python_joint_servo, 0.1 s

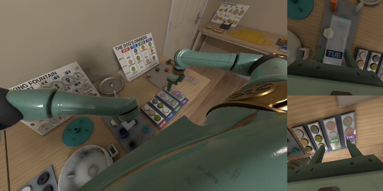R joints 30 79 -42 111 104 -96 48, 352 -432 162, 0 0 -100, 18 -98 0, 69. L joints 90 -8 -115 103 -146 96 -78, 337 -65 149, 36 8 -93, 21 -98 0, 58. Torso joints 458. Base. Camera 94 -40 636, 50 -32 -80, -54 -84 0
right.servo_j([0.515, 1.378, -0.736, 1.945, 1.820, -1.674, 0.832])
right.gripper.move(0.069)
left.servo_j([1.570, -0.143, -2.013, 1.801, -2.545, 1.678, -1.364])
left.gripper.move(0.058)
torso.move(0.458)
base.move(0.000, 0.000, 0.000)

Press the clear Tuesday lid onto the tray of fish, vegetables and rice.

right.servo_j([0.510, 1.383, -0.735, 1.940, 1.819, -1.663, 0.819])
left.servo_j([1.569, -0.151, -2.012, 1.793, -2.543, 1.680, -1.367])
left.gripper.move(0.048)
base.move(-0.001, -0.007, 0.000)
